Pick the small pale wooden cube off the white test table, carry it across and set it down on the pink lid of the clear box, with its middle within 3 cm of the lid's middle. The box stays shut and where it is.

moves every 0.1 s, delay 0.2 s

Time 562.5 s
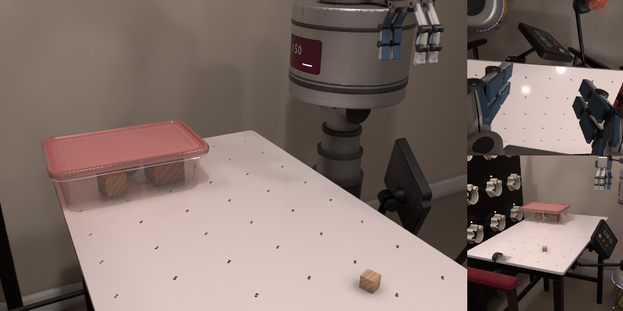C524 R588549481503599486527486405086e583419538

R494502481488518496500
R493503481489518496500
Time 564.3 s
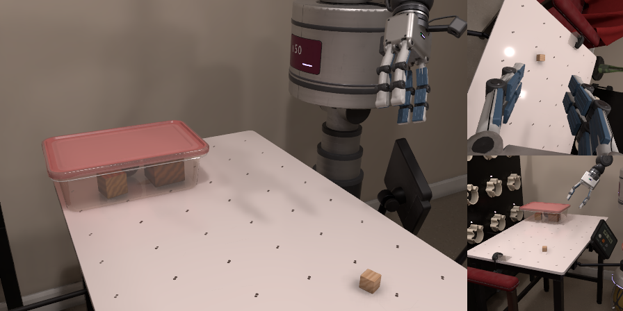C524 R575563443480575437429445457066e585438518

R492520476491518493500
R492521476490517493500
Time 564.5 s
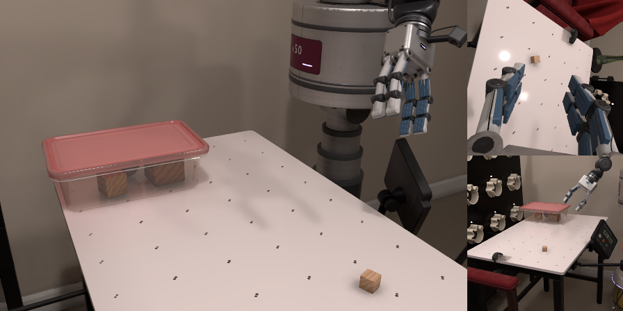C524 R572567437474571435420446473066e586446512

R493522477490517492500
R492522477490517492500
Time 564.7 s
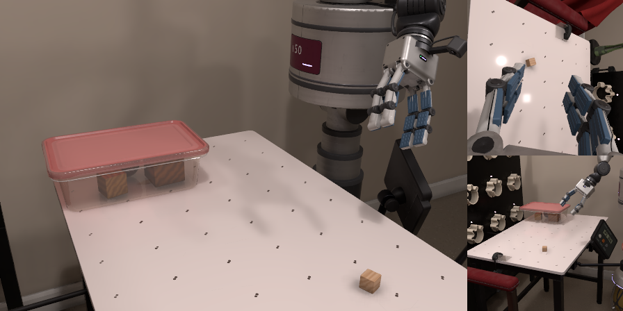C524 R571571432470569434415449486066e587452509

R492523477490517491500
R492524478490517491500
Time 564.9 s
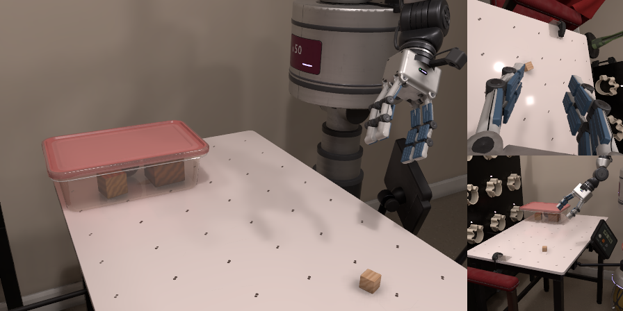C524 R569575428466566433412453499066e588459506

R492525479490516490500
R493525479489516490500
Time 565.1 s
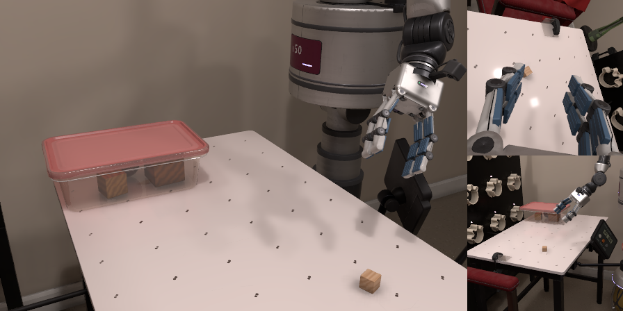C524 R568579425463564433410457509066e588462505

R492526480489516490500
R493527481489516490500
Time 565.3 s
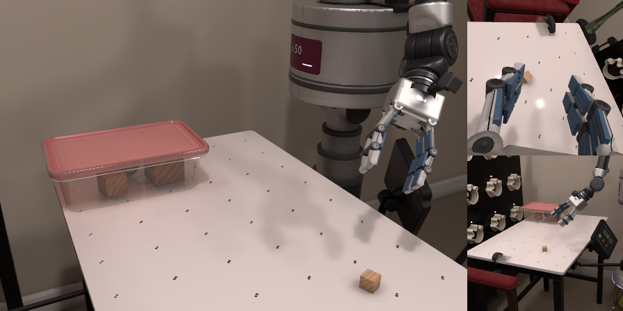C524 R566585420459562433409466525066e589473502

R493528481489515489500
R493528482489514489500
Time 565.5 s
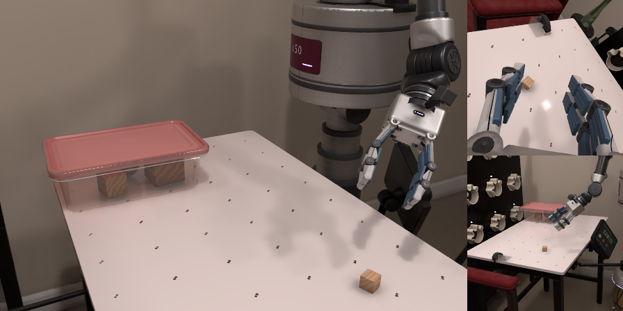C524 R564590416455560433411475537066e589481501

R493528484489513489500
R493524487490511491500
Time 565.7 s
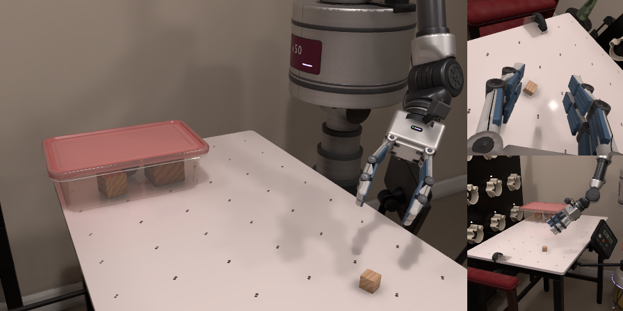C524 R563594413454559434413482545066e589485500

R494520490491509492500
R496513493494506495500
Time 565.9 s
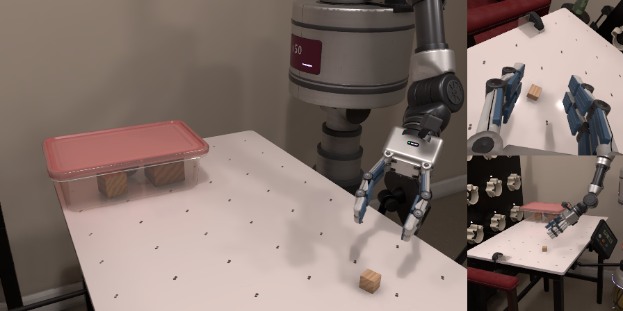C524 R562599410452557434416491554066e589493500

R499507497
hold
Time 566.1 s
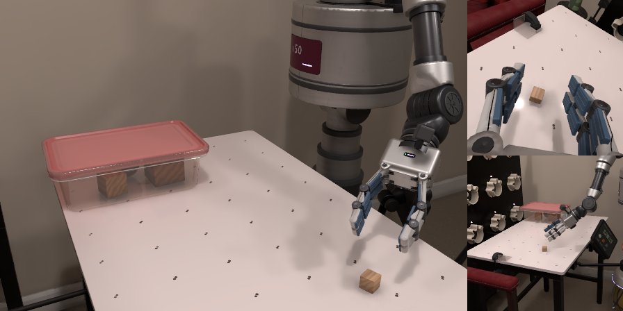C524 R561603409451556434419498559066e588500500

hold
hold
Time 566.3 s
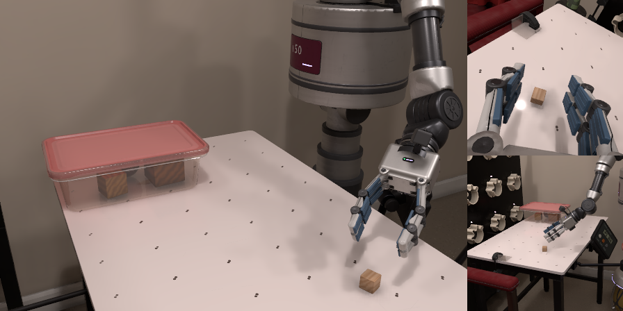C524 R561604408450556434420500560066e588503500

R498507497
R497515494
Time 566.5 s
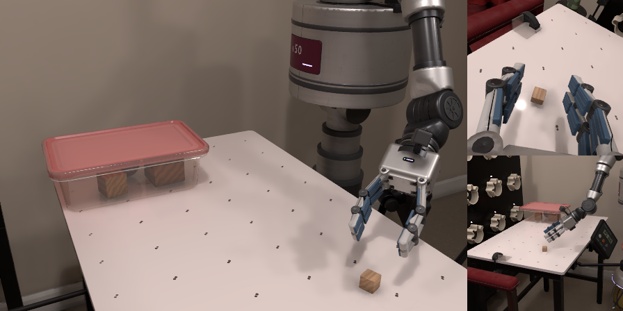C524 R561604408450556433420500560066e588503500

R495522492500501499500
R494523491500502499500
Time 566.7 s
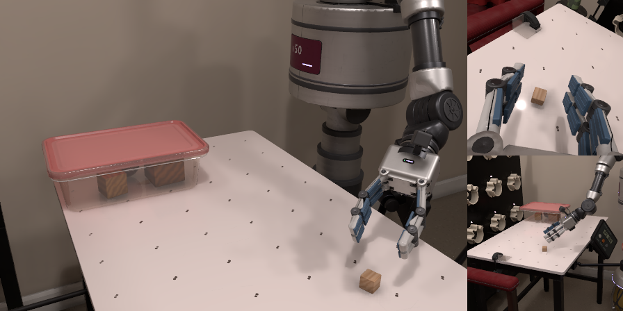C524 R560606407450556434420500560066e588506501

R494521492
R496519494500500500485
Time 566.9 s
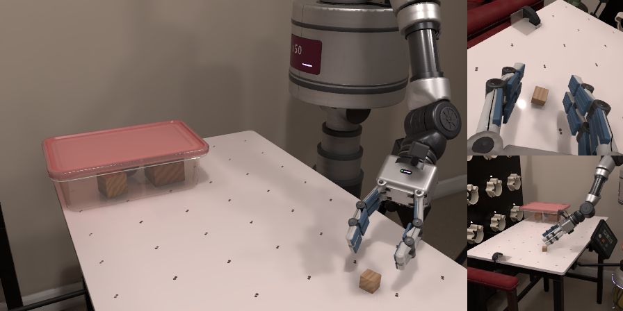C524 R559609406450556434420500561066e587509502

R497516495
R499513497
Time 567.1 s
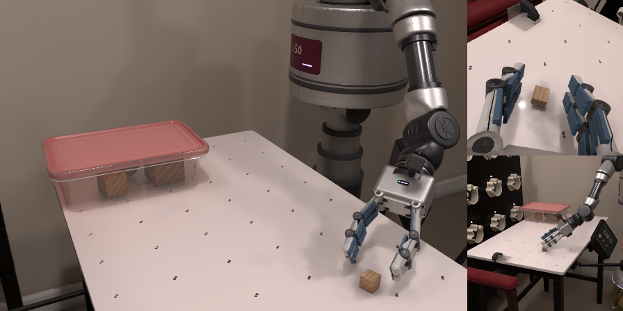C524 R558613405449556435421500562066e587517503

R500507498
hold
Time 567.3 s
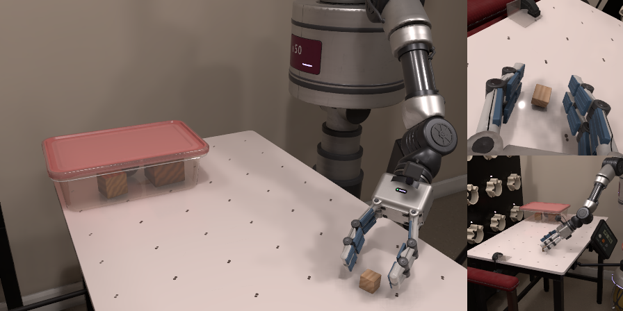C524 R558617404450556435421500561066e586525506

hold
hold
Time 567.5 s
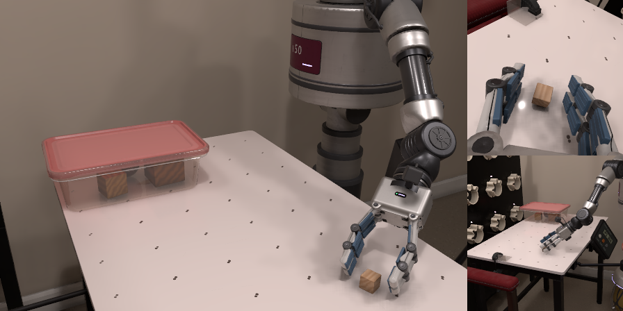C524 R558618403450556434421500561066e586527507

R500500500500500500460
R500500500500500500460
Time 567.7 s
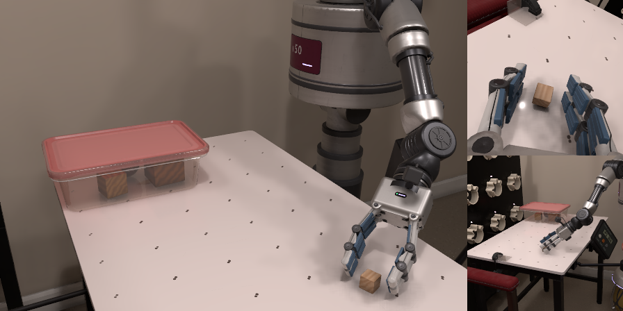C524 R558618403450556434421500561058e586527507

hold
hold
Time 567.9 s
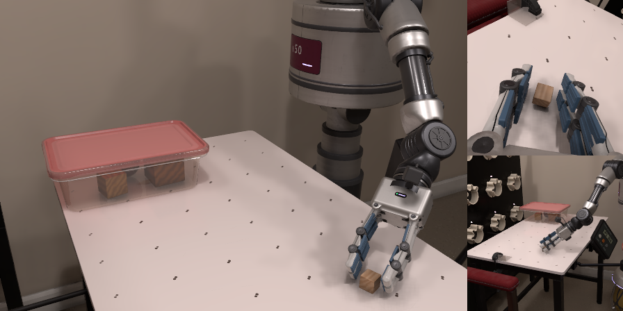C524 R558618403450556434421500561041e586527507

hold
hold
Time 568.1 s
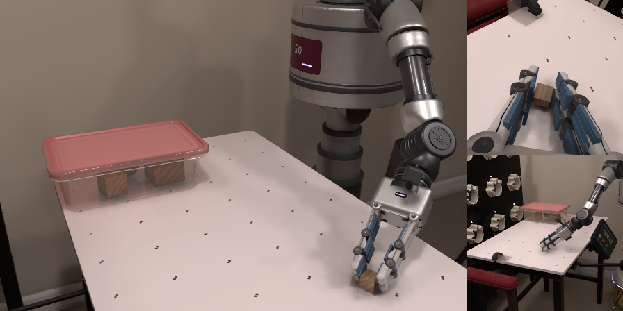C524 R558618403450556434421500561025e586527507

hold
R499499500
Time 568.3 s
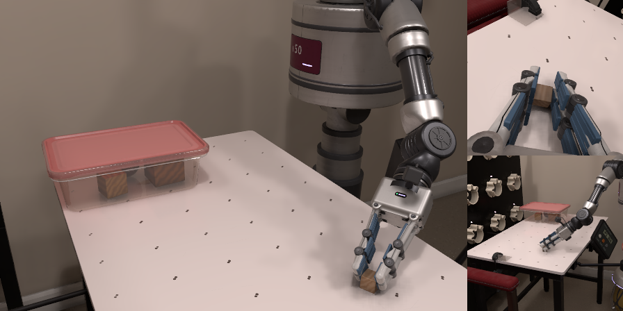C524 R558618403450556434421500561024e586527507

R499491500
R499480501
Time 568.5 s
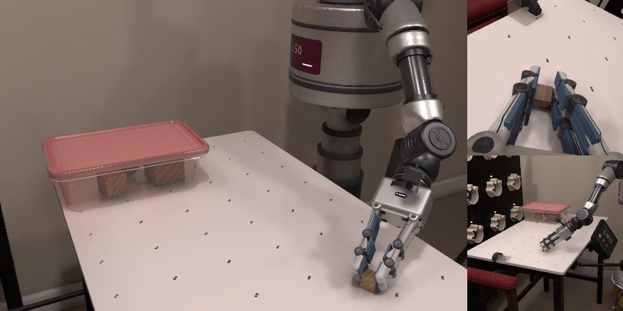C524 R558618403450556434421500561024e586527507

R498467501
R496460504
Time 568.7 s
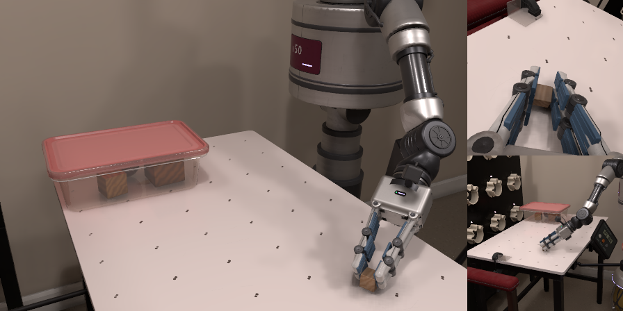C524 R558614403450556434421500561024e586521505

R494459505
R493465505
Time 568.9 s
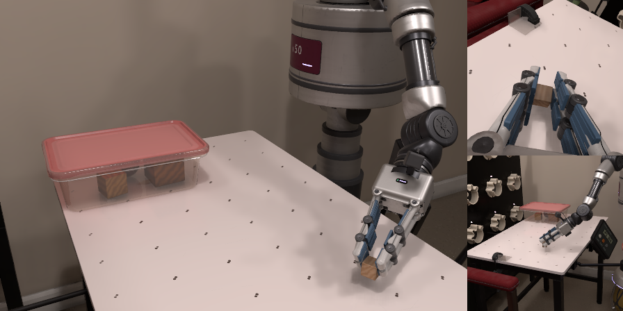C524 R557609404450556434420500561024e586516503

R495478503
hold
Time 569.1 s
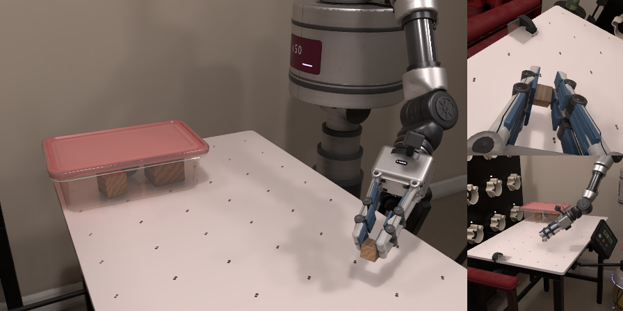C524 R556602405450556434420501561024e585505501

hold
hold
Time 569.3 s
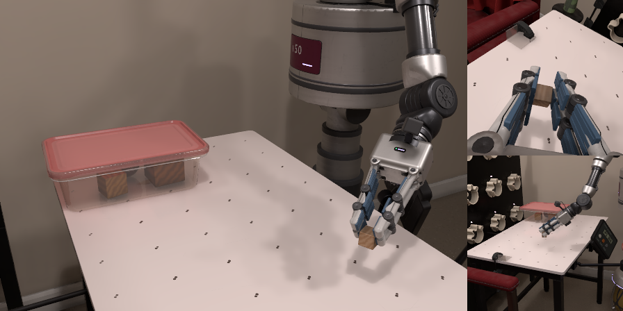C524 R555598405450556434421500561024e585499500

R500499500
hold
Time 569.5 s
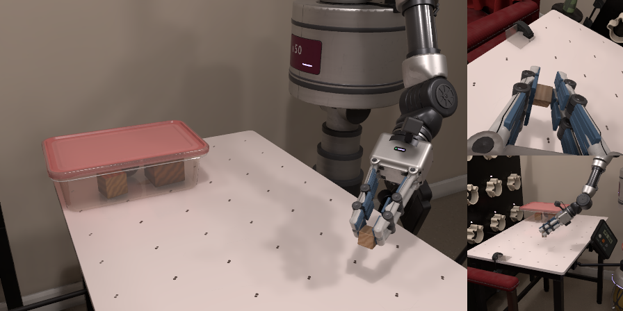C524 R555598405450556434421500561024e585498500

hold
R494493505
